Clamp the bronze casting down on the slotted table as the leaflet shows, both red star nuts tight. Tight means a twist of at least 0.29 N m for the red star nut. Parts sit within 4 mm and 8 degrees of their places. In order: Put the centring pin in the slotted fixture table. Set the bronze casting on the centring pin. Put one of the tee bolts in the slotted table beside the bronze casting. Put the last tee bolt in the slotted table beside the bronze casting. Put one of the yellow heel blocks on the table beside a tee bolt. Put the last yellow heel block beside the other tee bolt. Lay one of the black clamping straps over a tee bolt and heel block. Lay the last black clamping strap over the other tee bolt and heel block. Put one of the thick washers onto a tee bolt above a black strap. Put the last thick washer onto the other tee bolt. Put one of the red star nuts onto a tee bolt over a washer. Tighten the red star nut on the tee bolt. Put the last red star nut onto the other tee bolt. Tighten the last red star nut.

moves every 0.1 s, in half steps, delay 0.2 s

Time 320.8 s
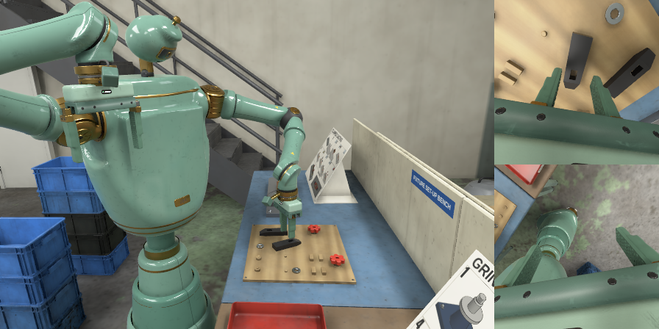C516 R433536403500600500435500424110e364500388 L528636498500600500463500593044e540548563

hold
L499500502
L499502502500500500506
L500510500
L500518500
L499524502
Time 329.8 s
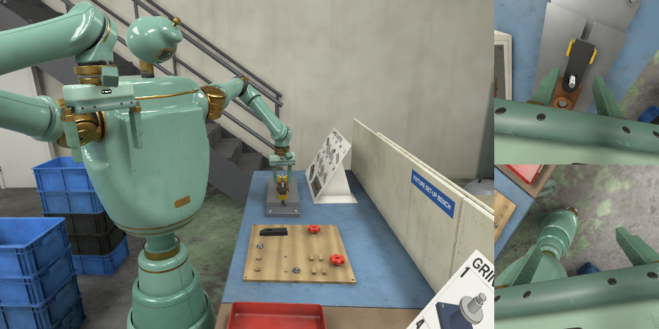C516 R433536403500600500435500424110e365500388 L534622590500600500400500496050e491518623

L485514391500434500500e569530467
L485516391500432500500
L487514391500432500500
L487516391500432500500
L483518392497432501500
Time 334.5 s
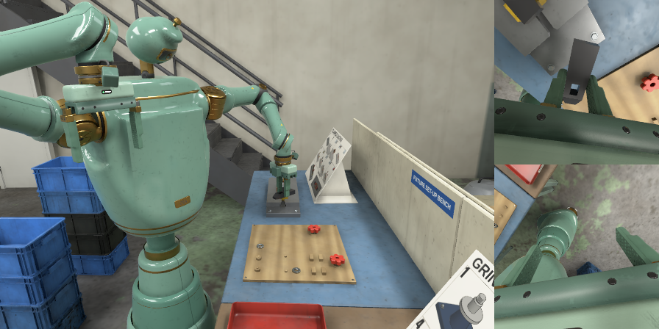C516 R433536403500600500435500424110e365500388 L532623560500600499561500421030e511527614

L510484605501462498500e431472531
L510484605502462501500e437478524
L513480602500462500500e442480518
L513482604500464500500e450484513
L510484605503464499500e458486510
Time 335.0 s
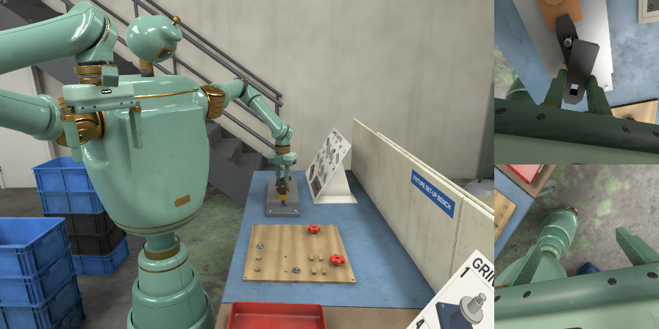C516 R433536403500600500435500424110e364500388 L534619588500600499585500447030e491520624

L510484605503462499500e464490506
L509482607500462500500e469494506
L510478605500464500500e476498505
L510482601503468499500e488502503
L507504582503482499500
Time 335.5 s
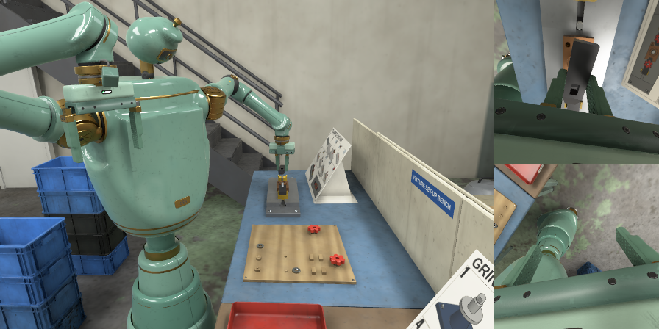C516 R433536403500600500435500424110e365500388 L537614616500600499598500479030e480517626

L504526559
L504534530
L501530512
L501516503
L498502499500500500500
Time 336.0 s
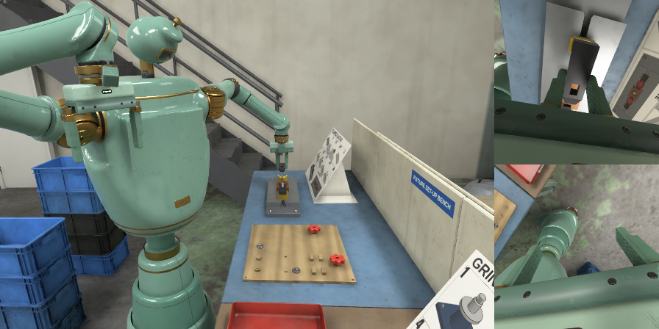C516 R433536403500600500435500424110e365500388 L538619633500600500599500490030e480520627

hold
hold
L501498498
L501504498
L502508501
L502508501
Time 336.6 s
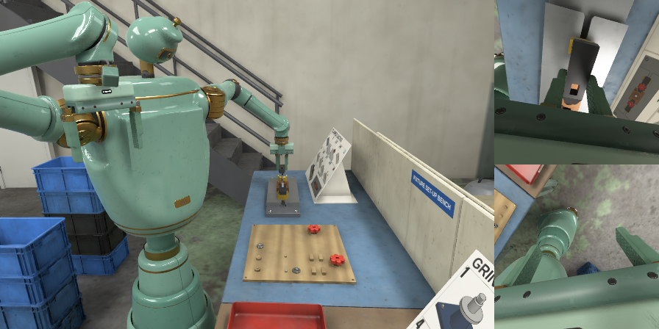C516 R433536403500600500435500424110e365500388 L538620633500600500599500490030e481521626

L500506500
L500508500
L500508500
L501508498
L500508500
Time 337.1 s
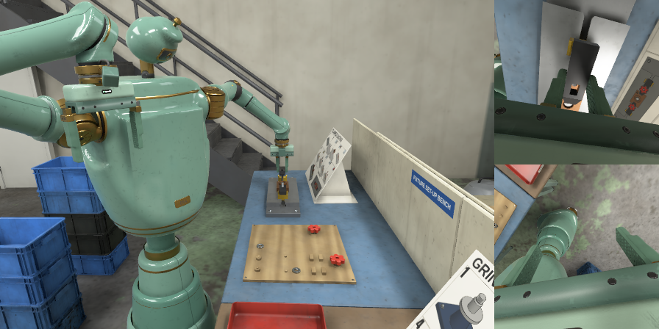C516 R433536403500600500435500424110e365500388 L538623633500600500599500490030e482523626

L498508499
L498508499
L501508498e502510501
L500508500
L500508500
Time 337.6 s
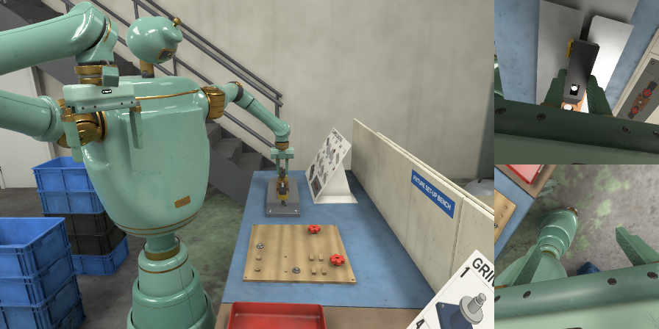C516 R433536403500600500435500424110e365500388 L538626633500600500599500490030e484524626

L498508499
L498508499
L498508499
L500508500
L500508500
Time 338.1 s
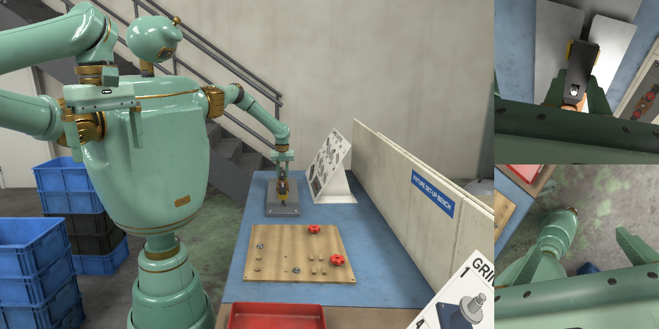C516 R433536403500600500435500424110e365500388 L538629633500600500599500490030e485526626

L500506500
L498502499
hold
hold
L500500500500500500515
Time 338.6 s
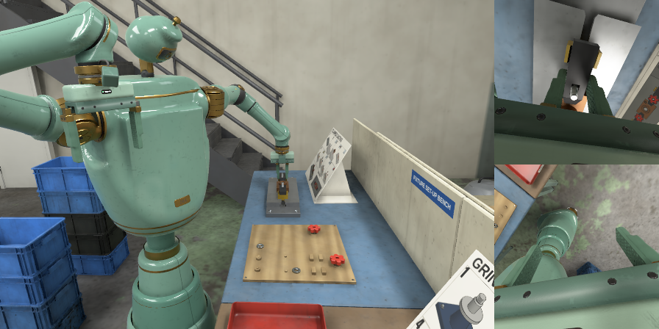C516 R433536403500600500435500424110e365500388 L538631633500600500599500490030e486527626

L500502500
hold
L500490500
L500472500
L497450501500506500500
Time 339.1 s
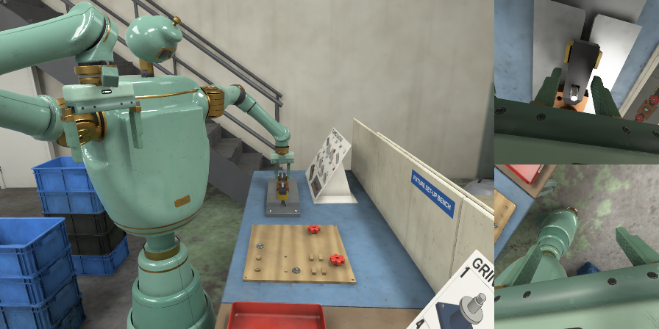C516 R433536403500600500435500424110e365500388 L538632633500600500599500490045e486527626

L498432499500516500500e466472507
L499442478500524500500e472476505
L500470447500528500500e489484500
L499492419500532500500e505488498
L496502397499536502500e515492496
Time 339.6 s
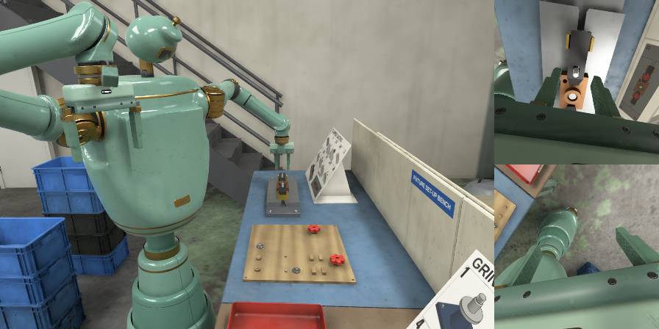C516 R433536403500600500435500424110e365500388 L538619630500600500597500477045e480521627

L493506387499540502500e525496494
L493508383500540500500e532504492
L496506382500540500500e539508491
L494508381500540500500
L493508383497540501500
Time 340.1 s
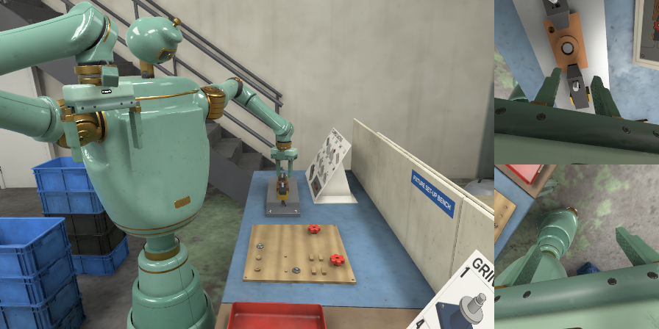C516 R433536403500600500435500424110e365500388 L538619601500600501584500446045e484520625

L494506386497538501500
L493506387500538500500
L493508387500540500500
L494506386500540500500
L494506386500540500500
